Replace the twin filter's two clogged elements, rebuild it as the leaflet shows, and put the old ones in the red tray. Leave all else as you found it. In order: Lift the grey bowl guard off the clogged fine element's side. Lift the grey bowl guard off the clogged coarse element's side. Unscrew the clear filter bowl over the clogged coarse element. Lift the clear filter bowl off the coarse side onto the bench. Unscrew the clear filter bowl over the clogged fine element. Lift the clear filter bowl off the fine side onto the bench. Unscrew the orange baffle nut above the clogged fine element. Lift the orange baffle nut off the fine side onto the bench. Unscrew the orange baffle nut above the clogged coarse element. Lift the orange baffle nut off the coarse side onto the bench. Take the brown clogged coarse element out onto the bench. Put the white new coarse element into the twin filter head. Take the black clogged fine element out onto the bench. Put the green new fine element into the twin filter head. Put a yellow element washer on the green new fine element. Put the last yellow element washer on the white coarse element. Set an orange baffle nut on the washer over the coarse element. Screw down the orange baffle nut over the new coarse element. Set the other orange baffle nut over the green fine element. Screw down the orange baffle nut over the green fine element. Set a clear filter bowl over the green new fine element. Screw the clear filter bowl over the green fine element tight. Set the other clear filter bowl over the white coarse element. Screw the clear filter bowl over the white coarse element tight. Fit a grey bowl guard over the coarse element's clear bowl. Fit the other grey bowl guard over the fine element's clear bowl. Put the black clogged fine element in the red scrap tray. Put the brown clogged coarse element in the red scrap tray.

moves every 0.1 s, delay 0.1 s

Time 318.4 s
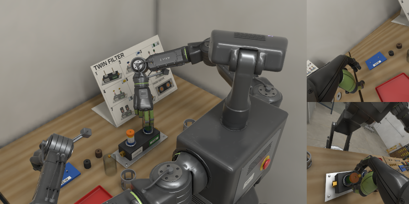C538 R494728508501600499510499400042t510518624i525574626m506574625r490543556l478542551e559658526 L420710425500600500571500430035t515478624i524428625m507428626r490460566l479461560e442663331

hold
R503499500501499501500t508508499i498496499m500496499
R503499500501497501500t502502500i500499500m500499500
R503499500500491500500t500499500i500501500m500501500
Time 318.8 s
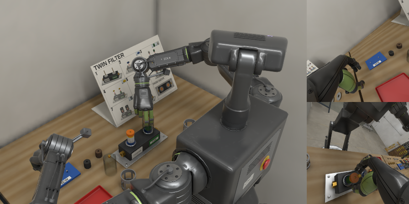C538 R495728508500600500514500401043t510517624i524575626m506575625r490543556l478542551e559658526 L420710425500600500571500430035t515478624i524428625m507428626r490460566l479461560e442663331

R503499500500483500500t500497500i500503500m500504500
R502500500500468500500t501495500i500506500m500506500
R501500500501453500500t503492500i500508500m500508500r500500503l500500503
R501500499501446500500t504495500m500505500r500498506l501498505
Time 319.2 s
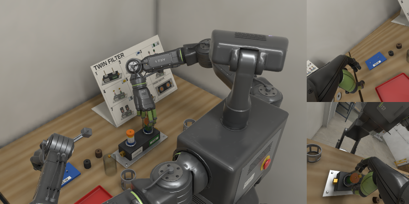C538 R495728508500600500562500422057t512510624i524583626m506582625r490543558l478542553e550659522 L420710426500600500571500430035t515478624i524428625m507428626r490460566l479461560e442663331

R501499499500445500500t503498500i499502499r500499504l500499503
R502499500500445500500t502501500r500498505l501498504
R502499500501445500500e483488487
R502499500501445500500r500499503l501499503
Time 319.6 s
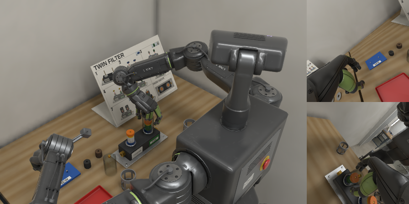C538 R495728508499600499598500481058t514510624i523583625m506583625r490540564l479539557e540656516 L420710425500600500571500430035t515478624i524428625m507428626r490460566l479461560e442663331

R502498500501445500500t501500500r500500502
R502499500501445500500l500500501
R501499500501445500500l500500501
R501499500501446500500r500500501
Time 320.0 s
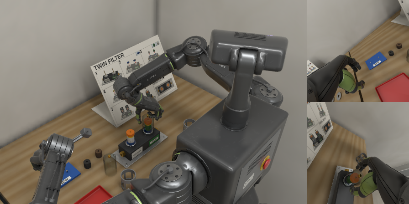C538 R495728508500600500574500567058t515510624i523583625m506583625r490540565l479539559e540650516 L420710425500600500571500430035t515478624i524428625m507428626r490460566l479461560e442662331

R501499500500446500500e515481506
R502499500500446500500
R502498500500446500500
R502498500500446500500
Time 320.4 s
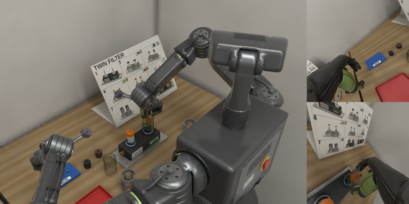C538 R495728508500600500503500600058t515510624i523583625m506583625r490540566l479539560e549643519 L420710425500600500571500430035t515478624i524428625m507428626r490460566l479461560e442663331

R501499500500449501500
R502499500501468501500
R502499500501489500500
R500499500500498500500
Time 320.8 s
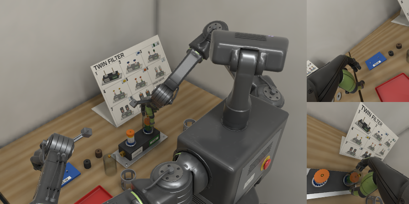C538 R496728508500600500465500594058t515510624i523583625m506583625r490540566l479539560e559640523 L420709425500600500571500430035t515478624i524428625m507428626r490460566l479461560e442663331

hold
R501499500
hold
hold
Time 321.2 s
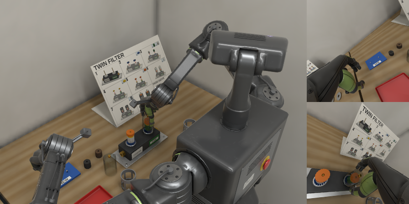C538 R495728508500600500465500594058t515510624i523583625m506583625r490540566l479539560e559640523 L420710425500600500571500430035t515478624i524428625m507428626r490460566l479461560e442663331

R502499501
R502499501
hold
hold
R502495500t500495500i500506500m500506500
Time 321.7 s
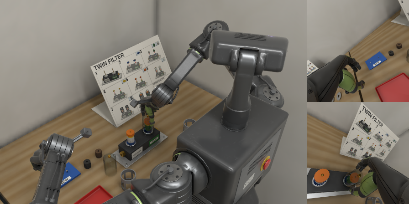C538 R495728508500600500465500594058t515510624i523583625m506583625r490540566l479539560e559640523 L420710425500600500571500430035t515478624i524428625m507428626r490460566l479461560e442663331

R502490500t500491500i500510500m500510500
R502482500e505487498
R500476499500499500500t500495500
R493474491500493500500
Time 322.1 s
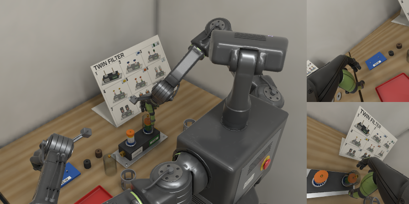C538 R495720508500600500463500593077t515501624i523593625m506593625r490540566l479539560e561636522 L420710425500600500571500430035t515478624i524428625m507428626r490460566l479461560e442663331

R486478482500486500500
R479488474500482500500
R476499469500481500500
R474506467500480500500
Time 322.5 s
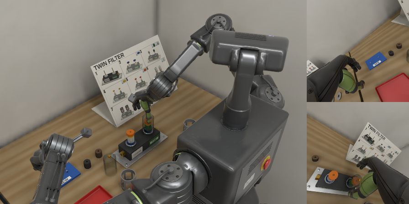C538 R487716498501600500443500582077t515501624i523593625m506593625r490540566l479539560e556633520 L420710425500600500571500430035t515478624i524428625m507428626r490460566l479461560e442663331

R474509468500481501500
R474511468499481501500e475507489
R474511468500481501500
R475510468500481500500
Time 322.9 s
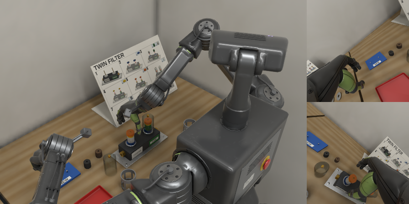C538 R475721485500600500422500563077t515501624i523593625m506593625r490540566l479539560e545636515 L420710425500600500571500430035t515478624i524428625m507428626r490460566l479461560e442663331

R475510468500481500500e478519492
R475511469500481501500e480526494
R475513469499481501500
R479515474499483501500
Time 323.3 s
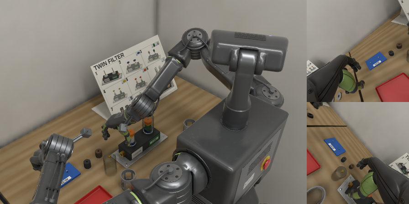C538 R462727469501600500407501536077t515501624i523593625m506593625r490540566l479539560e536644511 L420710425500600500571500430035t515478624i524428625m507428626r490460566l479461560e442663331

R484516480500485501500
R493510490500491501500
R499503497
hold
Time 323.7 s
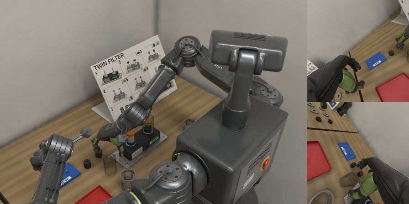C538 R459731465500600500403500525077t515501624i523593625m506593625r490540566l479539560e533648509 L420710425500600500571500430035t515478624i524428625m507428626r490460566l479461560e442663331

hold
R502507501t500507500i500492500m500494500
R502516501t500513500i500486500m500488500
R502520500t500513500i500486500m500488500
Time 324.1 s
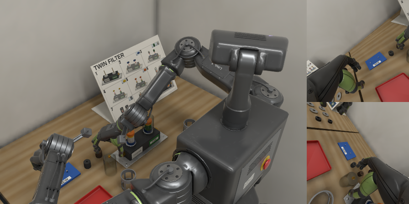C538 R459734466500600500403500525064t515507624i523585625m506587625r490540566l479539560e532650509 L420710425500600500571500430035t515478624i524428625m507428626r490460566l479461560e442663331

R501518500t500512500i500487500m500488500e497520500
R501514500t500509500i500495500m500490500e500519502
R502508501t500502500i500501500m500495500e501515502
R502504501t500499500i500500501m500501500e501510502
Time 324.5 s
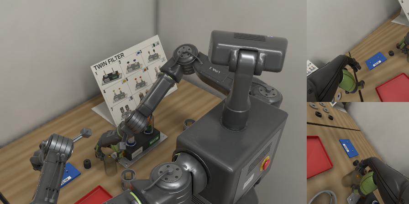C538 R459740466500600500403500525045t515516624i524577625m506575625r490540566l479539560e532658510 L420710425500600500571500430035t515478624i524428625m507428626r490460566l479461560e442663331

Rt501507499i500495500m500498499r500500499l500500499
Rt501516498i499490499m500493498r500500497l501500497
R502500500t502521496i499489498m500490498
Rm500492498r500500497l501501497
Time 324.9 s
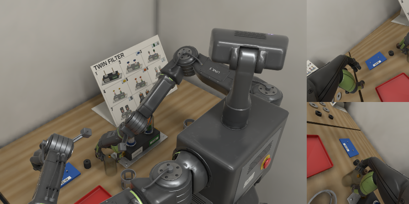C538 R459741466500600500403500525042t515518624i524575626m506574625r490540563l479539557e532659510 L420710425500600500571500430035t515478624i524428625m507428626r490460566l479461560e442662331

Rt502522496i499487498m500489498r500500497l501501497
hold
Rr500500497l500500498
Rt501521495m500490497l500500498
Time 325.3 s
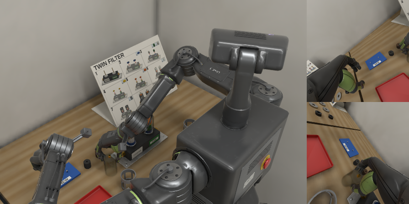C538 R459741466500600500403500525042t515518624i524575626m506574625r490540560l479540554e532658510 L420710425500600500571500430035t515478624i524428625m507428626r490460566l479461560e442662331

R502496500t501519496i499489498m500491498r500501497l500500498
R502489500t501518497m500492498l500501498
R504475504500502500500t502517497i499490498r500501498
R509463509500504500500t502516497r500501498
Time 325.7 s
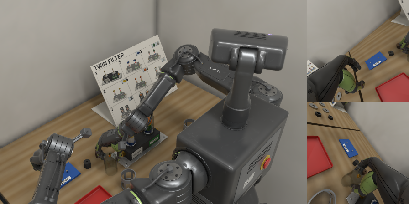C538 R459736466500600500404500526042t515517624i524575626m507574625r490541557l478541552e533655511 L420710425500600500571500430035t515478624i524428625m507428626r490460566l479461560e442662331

R514455516500504500500i498491498m499493498l500501499
R517454521500505500500r500501499
R518454523500505500500
R520455524500505500500t501518496i499490498m500492497r500501500
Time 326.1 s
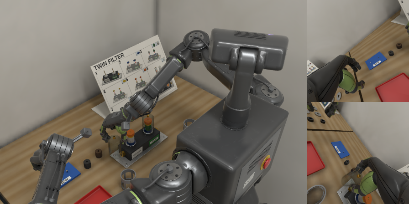C538 R466717474500600500406500533042t515517624i523575625m506574625r490542556l478542551e543642516 L420710425500600500571500430035t515478624i524428625m507428626r490460566l479461560e442662331

R523462529500505500500t501520496i499489498
R526472532500505500500m500491498
R525488530500504499500t501522496i499488498m500491498
R520501524500504499500e523499509
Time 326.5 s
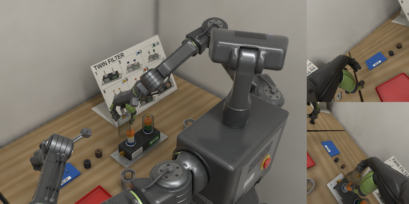C538 R475706487500600500408500540042t515517624i524575625m506573625r490543556l478542551e559636522 L420710425500600500571500430035t515478624i524428625m507428626r490460566l479461560e442662331

R511505514t502522495
Rt502521496i499489498
Rt502519496
Ri499490498m500492497
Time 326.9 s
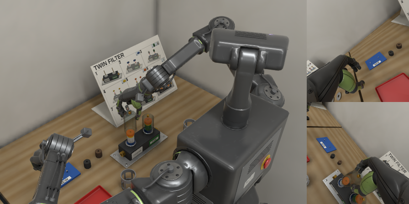C538 R478707490500600500409500542042t515517624i524575625m506573625r490543556l478542551e562636523 L420710425500600500571500430035t515478624i524428625m507428626r490460566l479461560e442662331

Rt502518497m500492498
hold
R502501501
R502506501
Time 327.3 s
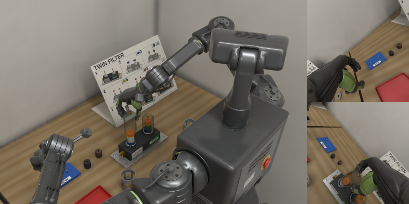C538 R478708491500600500409500542042t515517624i524575625m506573625r490543556l478542551e562636523 L420710425500600500571500430035t515478624i524428625m507428626r490460566l479461560e442662331

R501512500
R501517500
R501519500
R501520500
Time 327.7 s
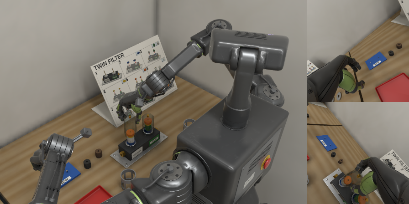C538 R478716491500600500409500542042t515517624i524575625m506573625r490543556l478542551e560641524 L420710425500600500571500430035t515478624i524428625m507428626r490460566l479461560e442662331

R502521500
R502520500
R501516500
R501509501
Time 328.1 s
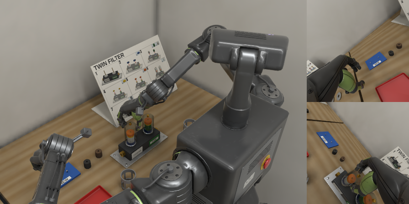C538 R478723490500600500409500542042t515517624i524575625m506573625r490543556l478542551e558646525 L420710425500600500571500430035t515478624i524428625m507428626r490460566l479461560e442662331

R502504501500504501500
R502502500500512501500
R502501499500517500500
R501500500500519500500
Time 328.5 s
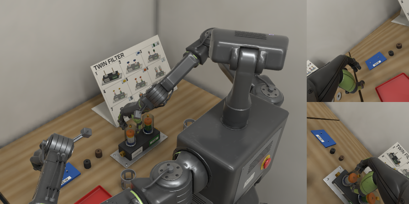C538 R478725491500600500416500555042t515517624i524575625m506573625r490543556l478542551e555648524 L420710425500600500571500430035t515478624i524428625m507428626r490460566l479461560e442662331

R501501500500519500500e483500492
R502501499500519500500
R502500499500514500500
R502500500500507500500
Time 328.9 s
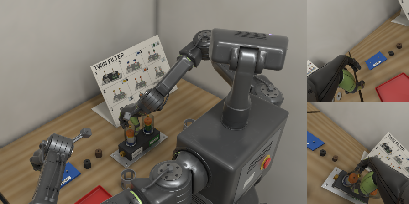C538 R478725491499600500433500574042t514517624i524575625m506574625r490543556l478542551e549649521 L419710425500600500571500430035t515478624i524428625m507428626r490460566l479461560e442662331

hold
hold
R502500500500522499500
R502501499500544499500
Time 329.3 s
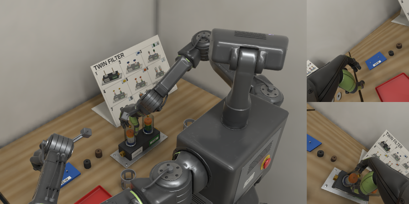C538 R478725491500600500443500582042t515517624i524575625m506573625r490543556l478542551e546649519 L420709425500600500571500430035t515478624i524428625m507428626r490460566l479461560e442662331

R502501499500554500500
R502501499500555500500
R502501499500554500500e469510474
R502501499500555499500e471496471
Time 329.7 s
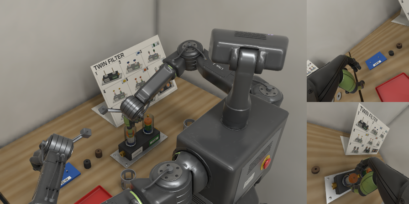C538 R478726490500600500518500598042t514517624i524575625m506573625r490543556l478542551e532654510 L420710425500600500571500430035t515478624i524428625m507428626r490460566l479461560e442662331

R501501499500555500500e475496473
R500500499500555500500
R500500499499554500500e489528489
R501501500499555500500
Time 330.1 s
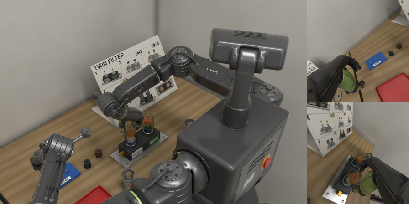C538 R478725490500600500583500555042t514518624i524575625m506574625r490543556l478542551e524658502 L420710425500600500571500430035t515478624i524428625m507428626r490460566l479461560e442662331

R501501500500554500500
R501501500500554500500
R501501500500554501500e502509504
R501501501500555501500e508502511
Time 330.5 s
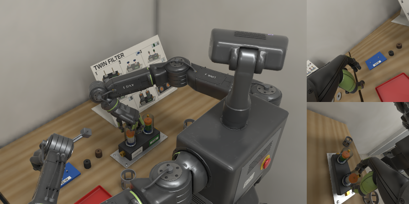C538 R477726490500600500595500469042t514517624i524575625m506574625r490543556l478542551e524664501 L420710425500600500571500430035t515478624i524428625m507428626r490460566l479461560e442662331

R501501501500555501500
R501501501500555501500
R501501501499555501500
R501501502499555500500
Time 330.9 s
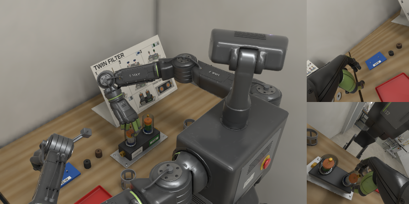C538 R477726490500600500544500410042t514517624i524575625m506574625r490543556l478542551e534665512 L420710425500600500571500430035t515478624i524428625m507428626r490460566l479461560e442662331

R501501502499555500500t503519496
R501500501500555501500
R501500501500555501500
R502500501500552501500
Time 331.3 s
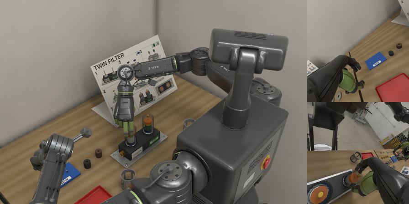C538 R477726490501600500467501406042t514517624i524575625m506574625r490543556l478542551e553665523 L420710425500600500571500430035t515478624i524428625m507428626r490460566l479461560e442662331

R502500501499533501500t504520496i498489498m500491497
hold
hold
hold
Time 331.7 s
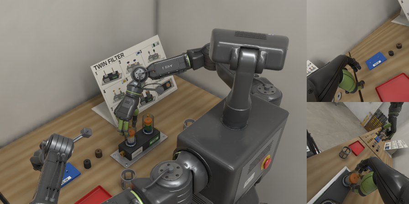C538 R477726490500600500449500414042t515517624i523575625m506573625r490543556l478542551e559663526 L420710425500600500571500430035t515478624i524428625m507428626r490460566l479461560e442662331

R502500500500499501500t503516497i499491499m500493498
R502500500500496501500t501506500i500497500m500498500
R502500500500491500500t500499500i500501500m500501500
R502500500500483500500t499497500i500503500m500503500
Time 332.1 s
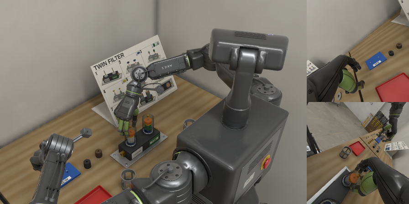C538 R477726490500600500458500409045t515516625i524576626m506575625r490543556l478542551e558664526 L420710425500600500571500430035t515478624i524428625m507428626r490460566l479461560e442662331

R502501500501468500500t499495500i500505500m500505500
R502500501501454500500t499494500i500506500m500508500r500499502l500498504
R501499500500448500500t500497500m501507500r500498506l500499503
R501498499500447500500i500502500m501503500r500499505l501498506
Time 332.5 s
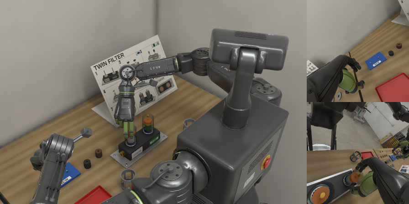C538 R477726491500600500513500401057t515511625i524582626m506582625r490541559l478540554e544667519 L420710425500600500571500430035t515478624i524428625m507428626r490460566l479461560e442662331

R501498499500447500500
R502498500501447500500m500499500r500500502l500500503
R502499500501447500500r500500502l500500502
R502499500501446500500l500500502
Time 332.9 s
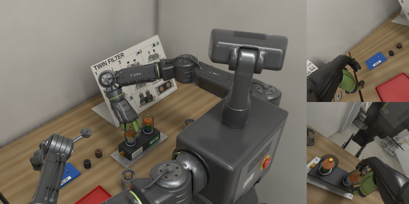C538 R477726490500600499579500439057t515511624i524583626m507583625r490541563l478539558e528666506 L420710425500600500571500430035t515478624i524428625m507428626r490460566l479461560e442662331

R501499500501447500500r500500502e481488477
R501498501501447500500
R502498501501447500500e495495494 Le500499501
R502499500501447500500r500499501
